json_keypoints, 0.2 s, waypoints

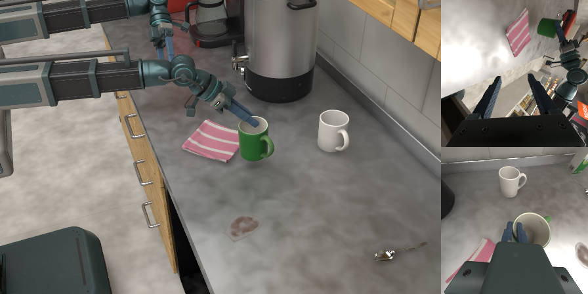R 772 -360 121, 70 -24 -68, -32 -95 0, 9. L 622 -48 148, -14 -81 -56, 29 -58 76, 59. Camera 351 -1346 890, 24 74 -62, 94 -34 -4
{"right": {"points": [688.4, -331.5, 202.3, 776.5, -346.1, 120.9, 767.3, -373.2, 120.8]}, "left": {"points": [639.2, 49.5, 216.1, 633.4, -71.0, 178.5, 610.2, -25.3, 118.5]}}

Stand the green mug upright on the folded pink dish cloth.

{"right": {"points": [660.0, -287.1, 202.2, 747.3, -304.2, 121.0, 741.3, -323.3, 121.0]}, "left": {"points": [639.1, 49.3, 216.0, 633.4, -71.1, 178.3, 610.1, -25.3, 118.3]}}
